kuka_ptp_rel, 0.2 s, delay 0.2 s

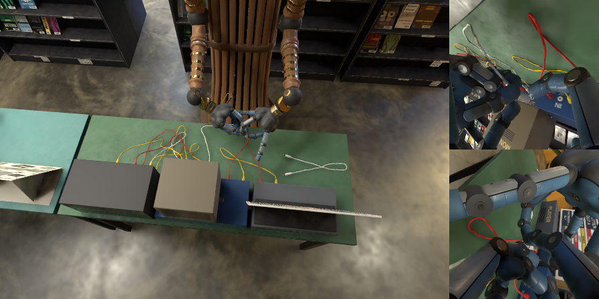R joints 10 -19 -14 100 63 -62 -29, 478 55 909, 35 84 -40, 87 -14 47, 0, tips 0 17 152, 11 0 179, 0 -24 111, -10 0 178. L joints 3 -18 -1 110 44 -71 -81, 503 67 911, 38 -64 -67, -15 67 -73, 26, tips 0 23 163, 144 0 160, 0 -22 163, -142 0 161. Torso joints 586. Base. Camera 1102 57 2061, -41 -7 -91, -10 99 -3

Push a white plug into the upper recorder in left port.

L: PTP_REL {A1 0.23, A2 -0.05, A3 0.82, A4 0.90, A5 0.34, A6 -1.30, A7 -0.15}
L: GRIP(25.8)
